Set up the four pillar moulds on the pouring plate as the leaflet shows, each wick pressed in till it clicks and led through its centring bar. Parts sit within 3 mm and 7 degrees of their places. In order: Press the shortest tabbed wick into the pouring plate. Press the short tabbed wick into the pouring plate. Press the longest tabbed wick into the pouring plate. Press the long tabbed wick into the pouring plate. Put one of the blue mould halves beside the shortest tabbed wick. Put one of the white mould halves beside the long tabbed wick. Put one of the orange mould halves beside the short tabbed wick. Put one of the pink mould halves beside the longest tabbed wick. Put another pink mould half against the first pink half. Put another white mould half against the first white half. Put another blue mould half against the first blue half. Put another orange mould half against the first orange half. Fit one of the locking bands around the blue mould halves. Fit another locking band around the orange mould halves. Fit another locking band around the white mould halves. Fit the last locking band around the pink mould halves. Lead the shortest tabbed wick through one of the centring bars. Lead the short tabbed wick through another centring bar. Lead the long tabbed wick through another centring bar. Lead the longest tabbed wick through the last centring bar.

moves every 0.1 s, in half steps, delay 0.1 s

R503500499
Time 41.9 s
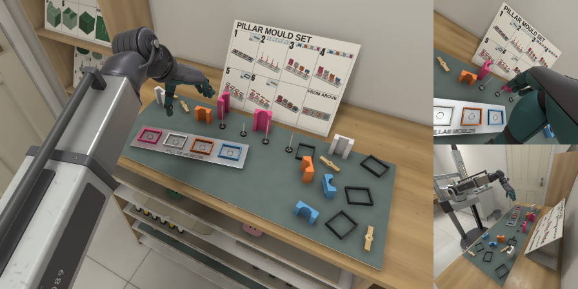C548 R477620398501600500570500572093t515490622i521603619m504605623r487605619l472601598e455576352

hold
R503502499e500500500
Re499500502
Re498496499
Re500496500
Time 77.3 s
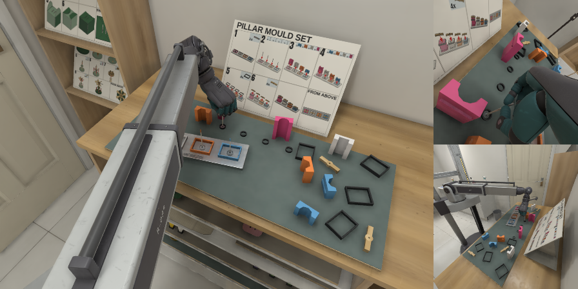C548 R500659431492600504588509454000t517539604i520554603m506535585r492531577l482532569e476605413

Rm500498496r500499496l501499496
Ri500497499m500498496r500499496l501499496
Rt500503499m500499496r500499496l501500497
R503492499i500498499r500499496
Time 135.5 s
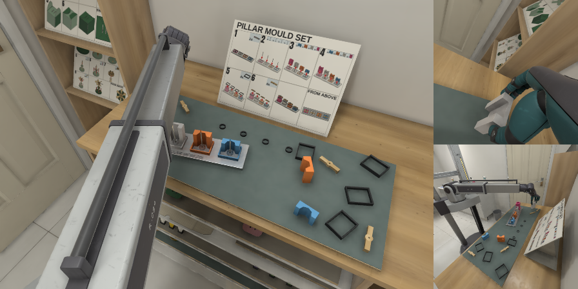C548 R444652463499600501431499573051t515513622i523579623m506579623r492528567l483530558e466601420

Rr500500497l500501499
hold
R503496499
R501478498
R502454497503502499500
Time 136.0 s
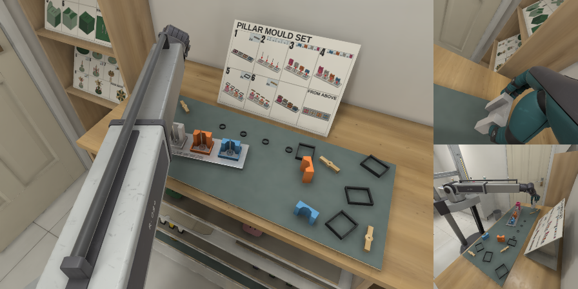C548 R444650463499600501431499573051t515513622i523579623m506579623r492528564l483531557e466600420

R504422493503508499500r499501498
R507398488500516500500
R507388479499528502500
R510390471500540500500
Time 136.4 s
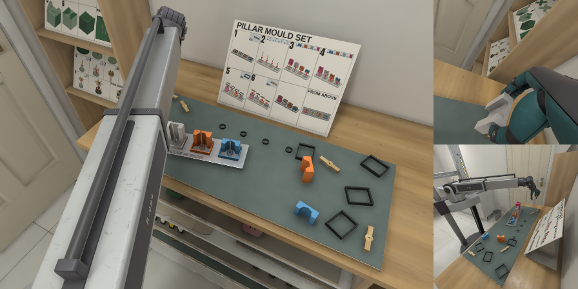C548 R445631460500600501440499580051t515513622i523579623m506579623r492528564l483531556e465583414

R513402461500552500500
R517414454500560500500
R518426448500568500500
R518436444498574499500
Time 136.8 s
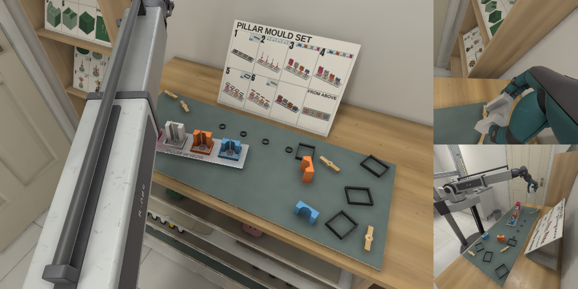C548 R447613451500600502478498597051t515513622i523579623m506579623r492529564l483531556e459568399

R519446439498580499500
R519456439498580499500
R521466438501584498500
R521472438499584497500
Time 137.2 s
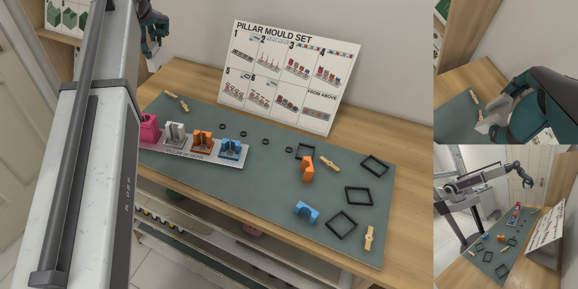C548 R451604439500600502535499594051t515513622i523579623m506579623r492529564l483531556e448560386

R520480436498586499500
R521488434498586499500
R523498435498586499500
R523508435497588501500
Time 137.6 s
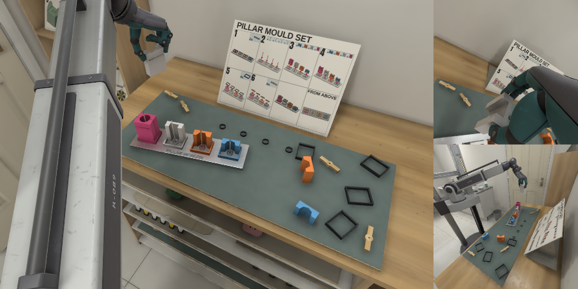C548 R455601425500600502583499556051t515513622i523579623m506579623r492529564l483531556e439558381

R521526438497584501500
R520542440496580500500
R519564446496572500500
R515584453496562500500
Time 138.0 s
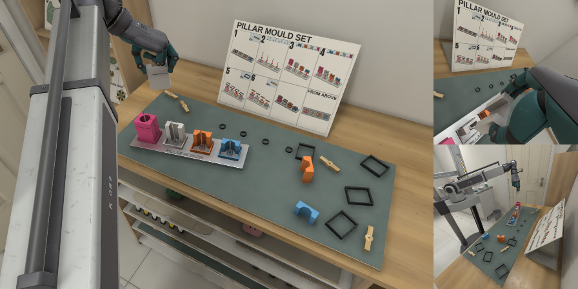C548 R459609413500600502600500503051t515513622i523579623m506579623r492529564l483531556e437564383

R513602466497548501500
R510612474497536501500
R507618483497522501500
R506616490497512501500
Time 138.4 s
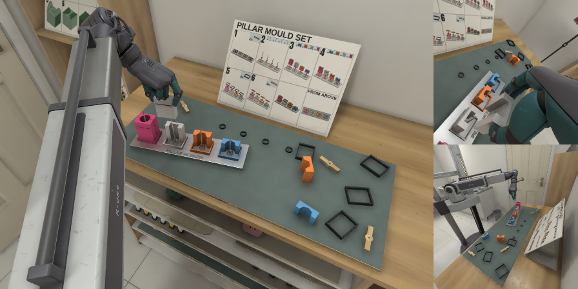C548 R460631407500600501597500476051t515513622i523579623m506579623r492529564l483531556e437583385

R505600496
R504580498
R503556499
R503538499
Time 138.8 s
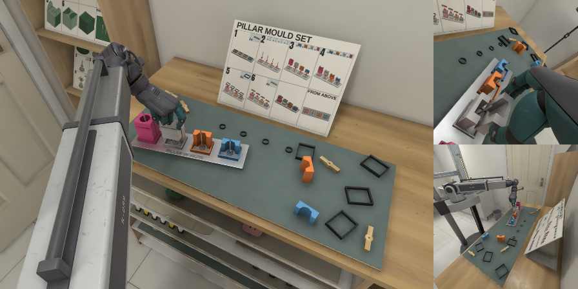C548 R460649406500600500596500474051t515513622i523579623m506579623r492529564l483531556e438598385

R503516499
R503506499
hold
hold
R502502504
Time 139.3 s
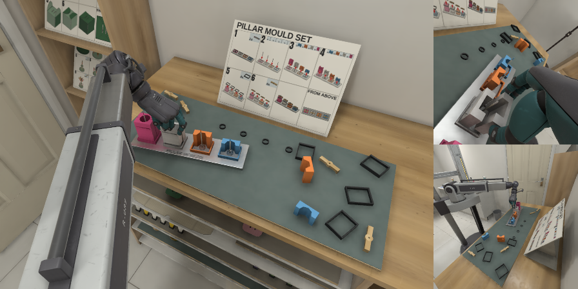C548 R460652406500600500596500474051t515513622i523579623m506579623r492529564l483531556e438600385

R502506508
R504508509
R503508506
R503508502t499518496i500490499
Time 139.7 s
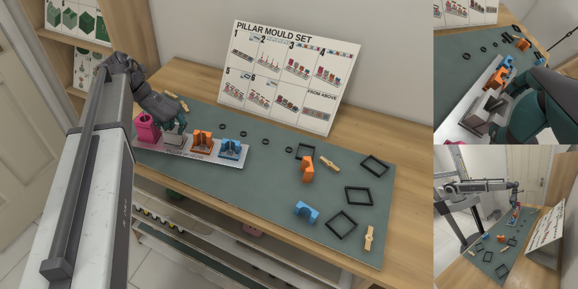C548 R460653408500600500596500474051t515513622i523579623m506579623r492529564l483531556e438602387

R503510499
R503512499
R503514502t500514498i499493500m500491498r500500499
R503512502t500504499i500497500m500497499
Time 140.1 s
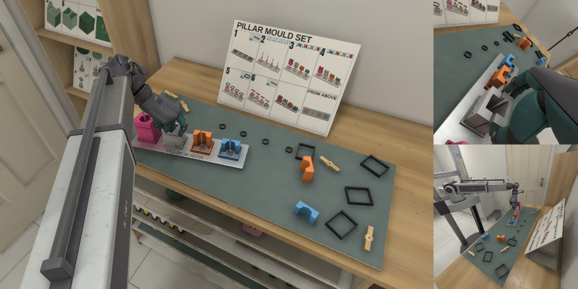C548 R461656408500600500596500474051t514513622i524579623m507579623r492528564l483531556e438604387

R502508501t500499500i499500500m499500500r499500500l499500500
R503504499i500501500m500501500r499500500l499500500
Rt500499500r500500499l501500500
Rt500499500i500501500m500501500r501500500l501500500
Rt500497500i500503500m500503500
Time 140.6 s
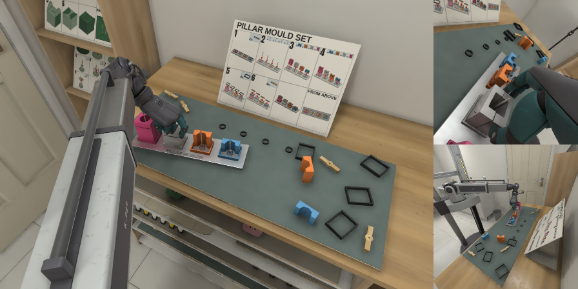C548 R461657408500600500596500474055t514511622i524581623m507581623r492528564l482531556e438605387

Rt500493500i500507500m500507500r500500503l500500502
Rm500507500r499501506l500500508
Rt501498500l500500510
Rt501502500r499502509
